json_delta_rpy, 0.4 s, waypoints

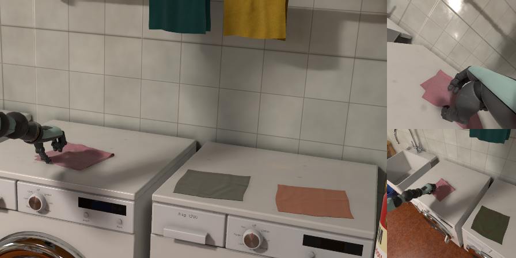R 328 -12 26, 42 -3 -91, 90 -8 42, 41, tips 15 20 124, 23 75 125, 5 75 125, -11 40 67, -27 37 60. Base. Camera -1183 -929 621, 92 28 -28, 30 -95 5

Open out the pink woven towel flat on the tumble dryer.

{"arm": {"position": {"x": 0.0, "y": 0.0, "z": -1.3}, "rotation": {"roll": -0.1, "pitch": -0.1, "yaw": 0.0}, "grip": 0.23, "thumb": {"thumb_x": 1.0, "thumb_y": 13.8, "thumb_z": -2.1}, "index": {"index_x": -0.2, "index_y": -8.0, "index_z": -1.0}, "middle": {"middle_x": 0.0, "middle_y": -7.0, "middle_z": -1.0}, "ring": {"ring_x": 0.0, "ring_y": 0.0, "ring_z": -3.0}, "little": {"little_x": 0.0, "little_y": 0.0, "little_z": -3.0}}, "base": {"forward": 0.1, "left": -0.1, "turn_left": 0.0}}
